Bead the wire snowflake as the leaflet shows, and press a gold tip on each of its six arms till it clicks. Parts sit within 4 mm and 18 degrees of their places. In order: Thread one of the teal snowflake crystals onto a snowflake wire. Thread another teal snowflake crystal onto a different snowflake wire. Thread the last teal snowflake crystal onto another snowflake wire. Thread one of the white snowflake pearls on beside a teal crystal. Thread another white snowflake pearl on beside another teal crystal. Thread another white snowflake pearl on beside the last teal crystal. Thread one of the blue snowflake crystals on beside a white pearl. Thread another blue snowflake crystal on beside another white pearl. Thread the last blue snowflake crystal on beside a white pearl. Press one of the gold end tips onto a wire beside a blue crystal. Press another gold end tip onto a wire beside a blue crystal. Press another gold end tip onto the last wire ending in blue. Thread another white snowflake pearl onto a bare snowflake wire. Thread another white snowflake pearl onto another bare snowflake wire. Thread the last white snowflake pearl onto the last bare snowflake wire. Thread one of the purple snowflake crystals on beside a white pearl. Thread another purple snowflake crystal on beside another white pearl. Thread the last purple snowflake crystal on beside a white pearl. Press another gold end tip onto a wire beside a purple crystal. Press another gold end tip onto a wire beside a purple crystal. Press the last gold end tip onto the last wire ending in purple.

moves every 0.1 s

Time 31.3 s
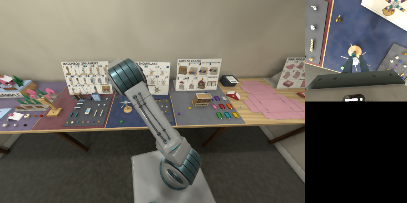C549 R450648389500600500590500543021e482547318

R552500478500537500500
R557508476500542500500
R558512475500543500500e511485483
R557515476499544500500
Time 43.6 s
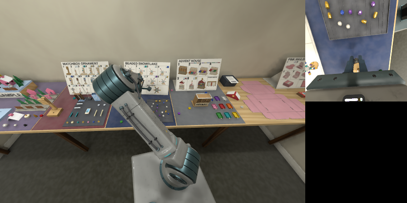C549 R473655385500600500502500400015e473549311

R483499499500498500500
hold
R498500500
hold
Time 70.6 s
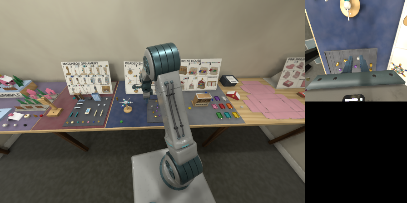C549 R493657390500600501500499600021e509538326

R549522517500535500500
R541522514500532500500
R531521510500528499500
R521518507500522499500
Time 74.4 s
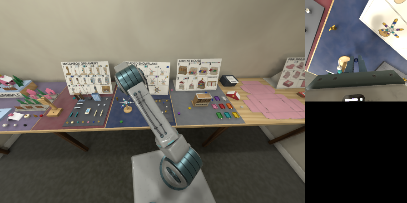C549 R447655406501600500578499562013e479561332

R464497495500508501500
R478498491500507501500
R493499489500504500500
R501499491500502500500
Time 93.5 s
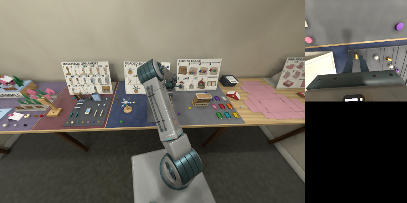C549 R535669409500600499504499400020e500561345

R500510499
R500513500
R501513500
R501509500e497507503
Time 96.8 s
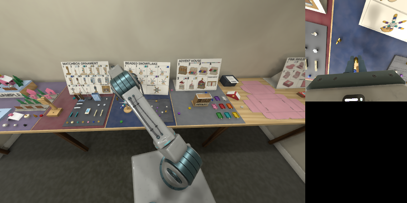C549 R438654406501600500592499540012e474566331

R495500486500485501500
R502500491500492500500
R502499495
hold
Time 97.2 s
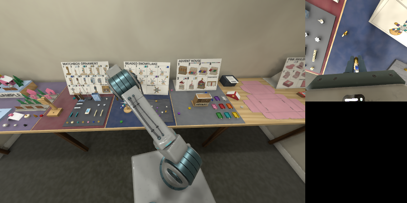C549 R437654402500600500585500553012e474563329

R501500500
R501500500500500500500
hold
hold
R502500498
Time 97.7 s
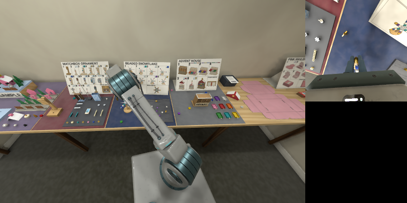C549 R437654402501600500585500553012e474563329

R503500496
R504500494
R504500494
R503500495
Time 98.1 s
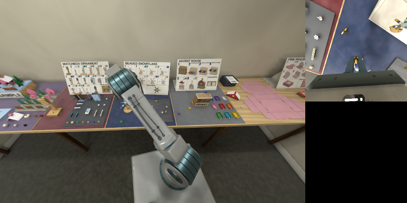C549 R439654399500600500585500553012e475561327

R503500496
R502500497
hold
hold
R501500499
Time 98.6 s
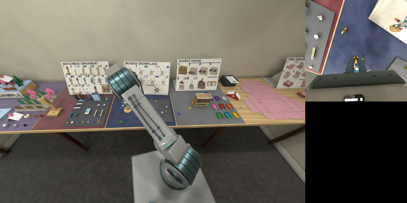C549 R439654399500600501585500553012e475560326

R501500500
hold
R500500500
hold
hold
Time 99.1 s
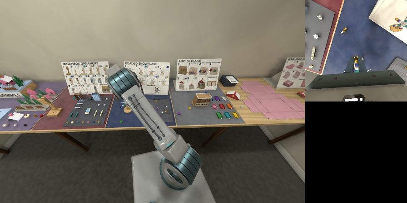C549 R439654399500600500585500553012e475560327

R500500500500500500514
R500500500500500500508
hold
hold
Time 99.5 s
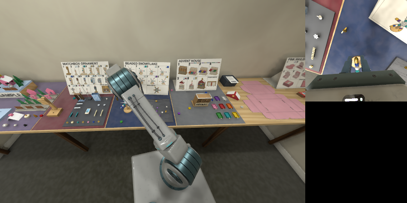C549 R439655399500600500585500553026e475560327

hold
hold
R501495500
R500488501
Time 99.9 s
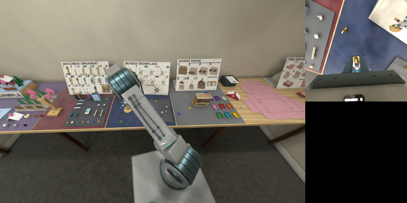C549 R439653399500600500585500553020e475560327

R507482500500496500500
R520480497500488500500
R536483492500478500500
R549491487500468500500
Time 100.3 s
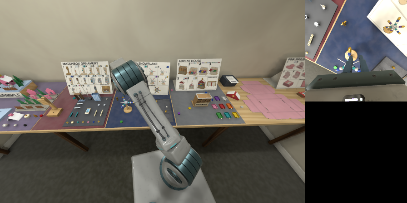C549 R450646397500600500570500572020e481552325

R558500485500462500500
R561506485500459500500
R561509485500458499500e535479496
R560512484500458499500e534483497
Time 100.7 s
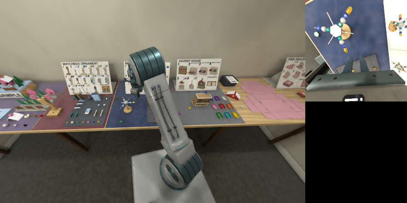C549 R475649391500600501517499599020e497540323

R559514484500458499500e535486499
R560515485500459500500e536488501
R559517485500459500500
R558519484500458499500
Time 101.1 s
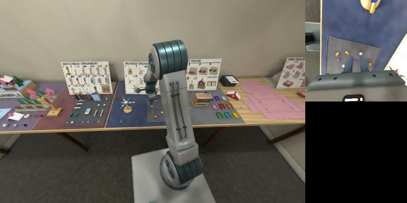C549 R501656384500600501457499590020e513535323

R557520485500458499500
R555520486500458500500
R548520488500460500500
R538519490500464500500
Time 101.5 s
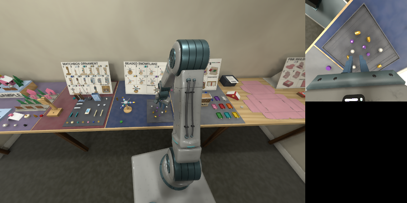C549 R522665379500600500413499550020e528535326

R527515493500472500500
R518510495500482500500
R510506497500490500500
R504503499
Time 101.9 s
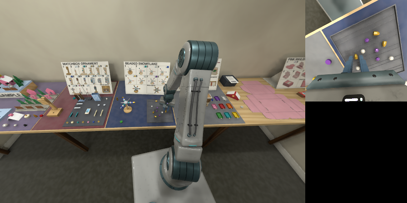C549 R530669377499600500404499527020e536537328

hold
hold
R500504501
R501508501
R501512501
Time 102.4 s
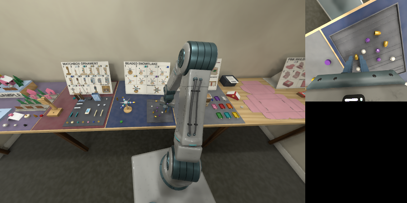C549 R530671377499600500404499528020e536538330

R501514500
R500512500
R500507500
R500503500
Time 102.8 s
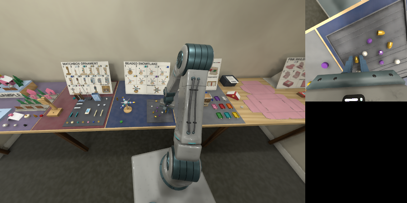C549 R530675377499600500404499528020e536540333

hold
hold
hold
R500500500500500500489
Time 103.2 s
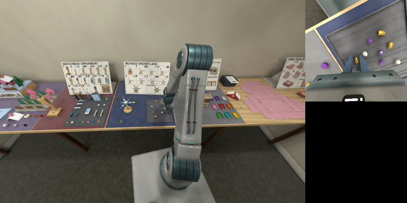C549 R530676377499600500404499528017e536541334

hold
hold
hold
R500495500
R500487500
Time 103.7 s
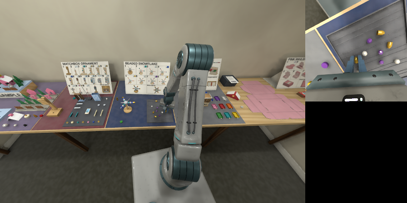C549 R530674377499600500404499528012e536540333

R492479498
R479474494500501500500
R463474491500502500500
R450478488500503500500
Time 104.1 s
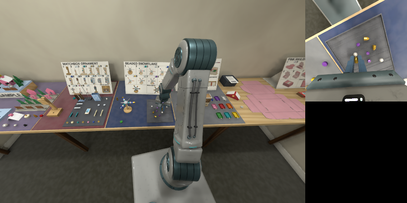C549 R519664375499600500405499530012e532534325

R442483486500503500500
R439486485500503500500
R438489485499504500500
R437491487499504500500
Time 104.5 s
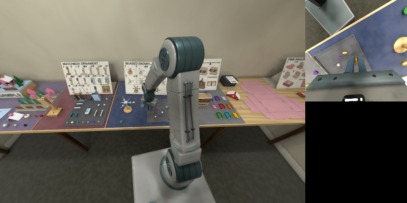C549 R493658368500600500406500535012e520531319

R437494487500503500500
R438495487500503501500
R438495489500504501500
R437495491500504500500
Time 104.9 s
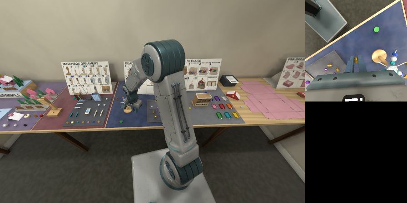C549 R466656363500600500408500540012e508533317

R438496492500504500500
R441497495500503501500
R449498500500503501500
R460499506500503500500
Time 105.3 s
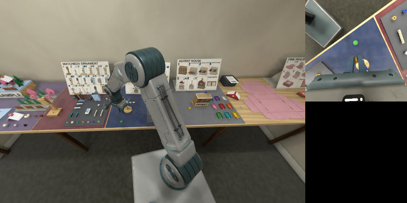C549 R442655362500600500410500544012e496539319

R476499511500503500500
R492500513
R501500510
R502500505
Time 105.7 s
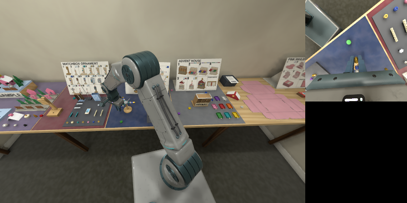C549 R439654366500600500411500546012e492542321

hold
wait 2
R501500501
R502500503
R502500505
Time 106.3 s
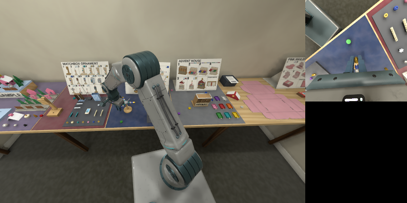C549 R439654367500600500411500546012e493542322

R503500506
R503500506
R503500506
R503500505
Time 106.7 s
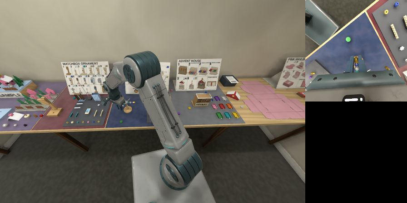C549 R440655369500600500411500546012e493543323

R502500504e499500498
hold
hold
hold
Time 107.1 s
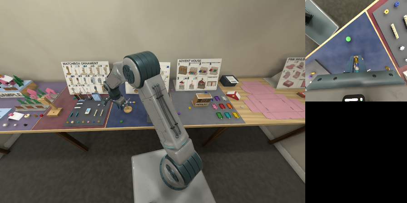C549 R440654369500600500411500546012e493543323

R500500501
R500500500
R500500499
hold
R500500500
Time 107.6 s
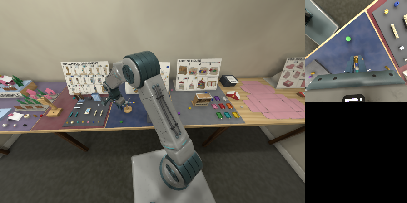C549 R440654369500600500411500546012e493543322

hold
R500500500500500500515
R500500500500500500508
hold
hold
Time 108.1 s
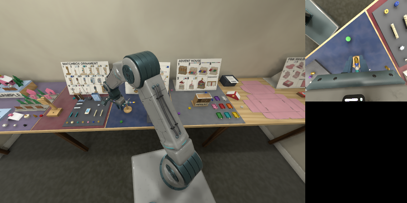C549 R440654369500600500411500546020e493543322

R500499500
R501492499
R503484499500501500500
R514481499500504500500
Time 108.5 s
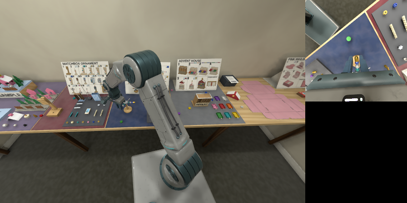C549 R441651369500600500412500547020e494541321

R528484501500508500500
R545492503500512500500
R557501504500516500500
R562508504500519500500
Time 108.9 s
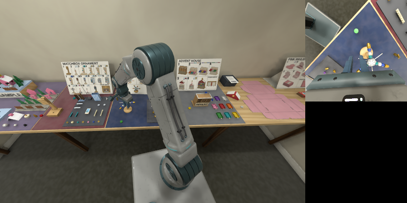C549 R458648370500600501421500561020e503535317

R562512505500519500500
R562515505500519500500
R562517505500519500500
R561518505500519500500
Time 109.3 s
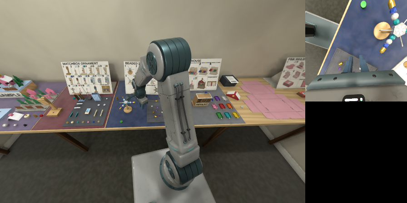C549 R485654372499600501441499581020e513532317

R560520505499519499500e513502509
R558521504499520499500
R553521504500519500500
R545520503500517500500
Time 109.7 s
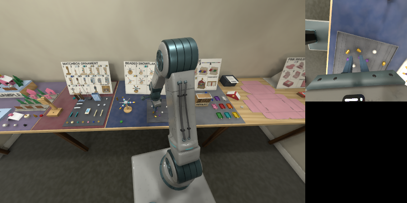C549 R509662374500600500467500594020e520533322

R536518503500515499500
R524513502500511499500
R514508501500506500500
R507504501
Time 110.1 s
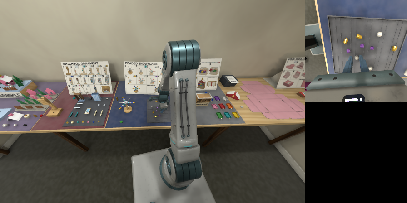C549 R520668375500600500483500599020e523536327

hold
hold
hold
R500503500
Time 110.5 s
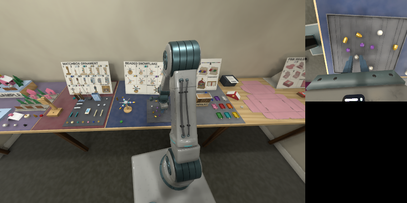C549 R521669375500600500483500599020e523536327

R500508501
R500512501
R500513501
R500510500
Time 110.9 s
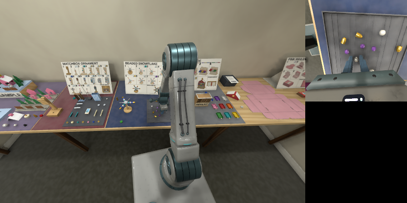C549 R521674375500600500483500599020e523539331

R500507500
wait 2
R500500500
hold
R500500500500500500492
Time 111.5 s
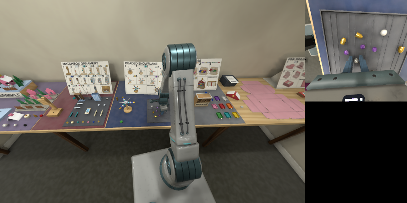C549 R521675375500600500483500599020e523540332

hold
hold
hold
R500499500
R500491500
